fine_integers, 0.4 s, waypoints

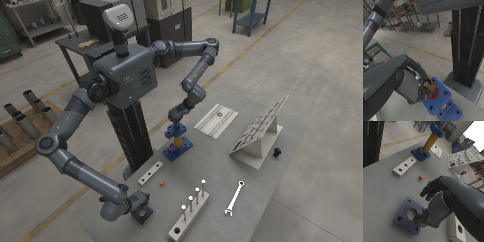R 437 -385 871, -1 0 -100, 0 100 0, 50, tips 17 13 124, 27 80 125, 6 80 124, -13 41 67. L 327 46 1048, -22 12 -97, 46 89 1, 15, tips 17 -24 123, 25 -67 125, 6 -45 63, -14 -43 57. Base. Camera 896 -539 1839, -48 53 -70, 78 63 -6
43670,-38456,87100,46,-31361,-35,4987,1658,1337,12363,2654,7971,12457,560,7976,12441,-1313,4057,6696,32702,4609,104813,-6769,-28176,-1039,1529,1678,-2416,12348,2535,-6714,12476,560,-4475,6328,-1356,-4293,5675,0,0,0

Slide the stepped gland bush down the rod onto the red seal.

43688,-38444,87116,45,-31360,-34,5029,1663,1344,12364,2688,7984,12460,560,7955,12425,-1309,4019,6710,32763,4566,103809,-6770,-28172,-1044,0,2072,-4227,11855,2334,-4912,11877,560,-4483,6330,-1348,-4302,5678,-1,0,-1
